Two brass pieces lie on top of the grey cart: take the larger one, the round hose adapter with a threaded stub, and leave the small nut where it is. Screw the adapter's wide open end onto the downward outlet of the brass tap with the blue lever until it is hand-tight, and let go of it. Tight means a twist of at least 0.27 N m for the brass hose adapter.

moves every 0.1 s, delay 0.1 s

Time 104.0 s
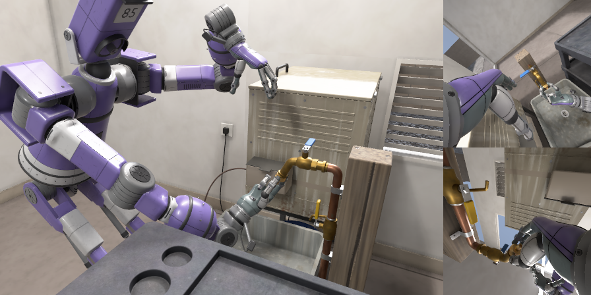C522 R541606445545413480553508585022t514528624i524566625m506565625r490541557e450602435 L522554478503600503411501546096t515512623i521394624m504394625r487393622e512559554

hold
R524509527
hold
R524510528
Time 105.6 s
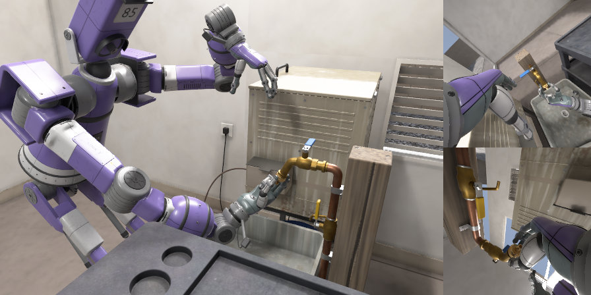C522 R541606446539410480573517566035t515522624i524573626m506572625r490542558e447605433 L523554478503600503411501546096t515512623i521394624m504394625r487393622e512558554

R524510528476544512500m500501500r500499505e491515515
R524509528476546513500r500500503e503506526
R524511528477546514500r500500502e515495533
R524510528477544515500t500503500i500497500m500498500e520488543
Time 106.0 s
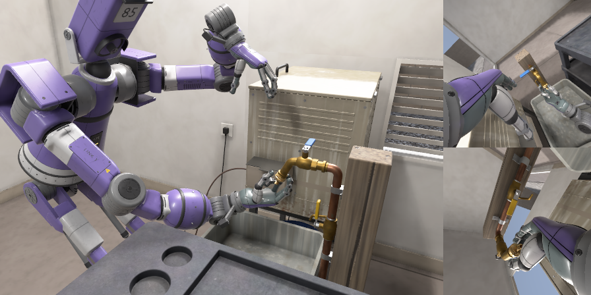C522 R541606446537409481592538499038t515520625i524573626m506573625r490540565e444610439 L523554478503600503411501546096t515512623i521394624m504394625r487393622e512558554

R523509528479537515500t500506500i500494500m500496500e516489543
R523508528483529514500t500506500i500494500m500496500e511490537 L531512536
R523509527489517510500t500505500i500494500m500496501
R524508528493507505500t500505500i499500500m500496501
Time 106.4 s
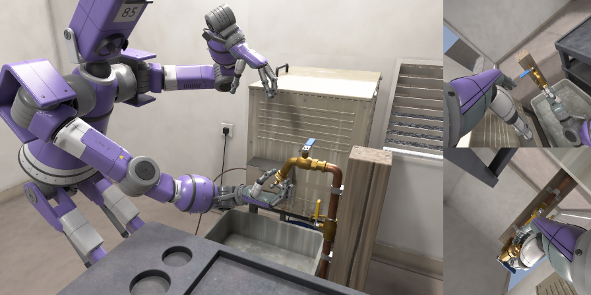C522 R541607446543412481568545443029t515525625i524569626m506570625r490540566e451606455 L523554478503600503411501546096t515512623i521394624m504394625r487393622e512558554

R524508527496501503500t500505500m500495500
R524509528497499503500t500501499i500497499m500498499
Rt500505498i500492498m500496498r500500499
R524509528498497502500t501511497i499491498m500494497r500500497
